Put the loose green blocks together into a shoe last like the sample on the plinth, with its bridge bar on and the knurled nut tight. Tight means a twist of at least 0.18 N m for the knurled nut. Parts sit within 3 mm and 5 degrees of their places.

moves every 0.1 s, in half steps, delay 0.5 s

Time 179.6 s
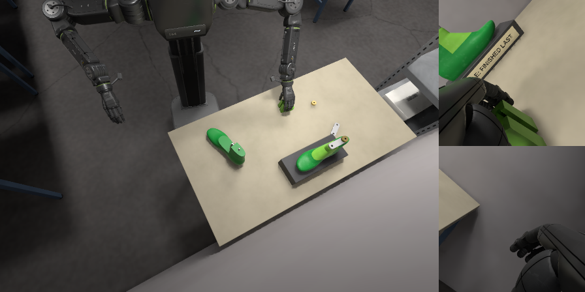C569 R398717369515594469540466415073t512496605i517581606m503582605r489582602l477582589e337664459 L604764419503599490476510596069t513501605i517420606m504420605r490421602l477424590e592672500

Lt501487499i500503500m500501499
Li500505499m500503499
Lt500487498i500508499m500506499r500502500l500502500
Lt500487498i500509499l500503500
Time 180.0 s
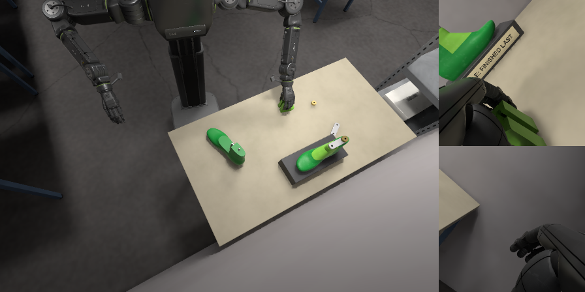C569 R398717369515594469540466415073t512496605i517581606m503582605r489582602l477582589e337664459 L604764419503599490476510596047t512491605i517431606m504432606r490434602l477434592e592672500

hold
hold
L509500482500502500500r500502500
L518500459500504500500e501518468
L526500443500506500500e500518453
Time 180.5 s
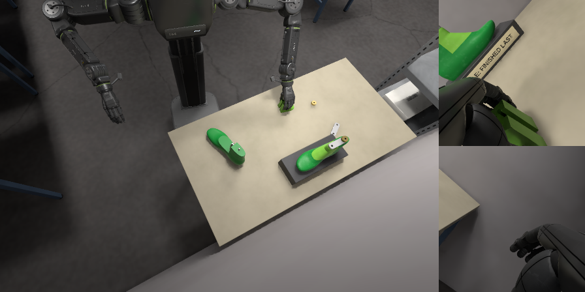C569 R398717369515594469540466415073t512496605i517581606m503582605r489582602l477582589e337664459 L604764419503599490476510596046t513489605i517431605m503431605r490434602l477435592e592672500

L529498441497506501500e501512444
L522498460494504499500e499512467
L515498483488502497500
L503498502482502496500
L498494511479502496500
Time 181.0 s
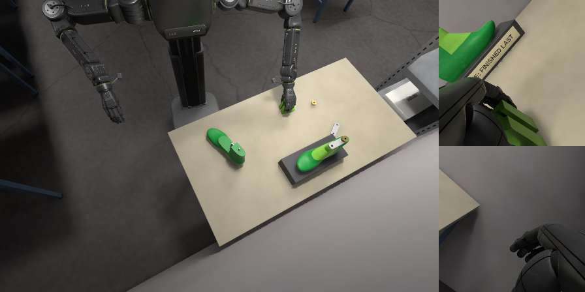C569 R397717369515594469540466415073t512496605i517581606m503582605r489582602l477582589e337665459 L606764414502600490477510597046t513490605i517432605m503432605r490434602l477435592e592674496

L497494512477502495500
L498496511475500494500
L501494514469500493500
L504494521465498492500
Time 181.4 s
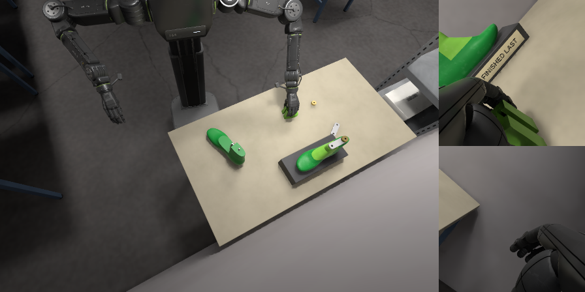C569 R398717369515594469540466415073t512496605i517581606m503582605r489582602l477582589e337665460 L609764408503599486479514597046t513490604i518431605m503432605r490434602l477435592e592676492

L506494529463498491500
L506496532461496490500e431598570
L506498529461496490500e426596556
L503500525467498492500t500491499i500505500m500503500e431582540
